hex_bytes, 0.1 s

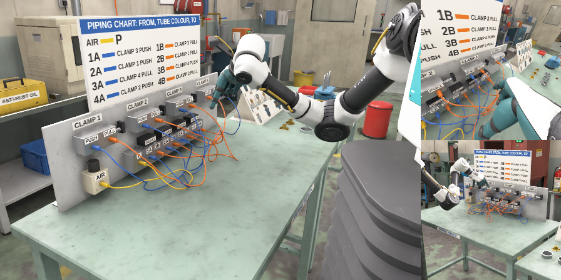R 12 278 1002, -46 89 3, 7 0 100, 72, tips 15 -12 123, 15 106 124, 6 43 74, -10 40 66, -21 39 59. Base. Camera 528, 0 38 92, 100 -1 0

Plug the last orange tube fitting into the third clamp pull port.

8267548068737F975D40A800800800800800800800800800800800800800800800800800800
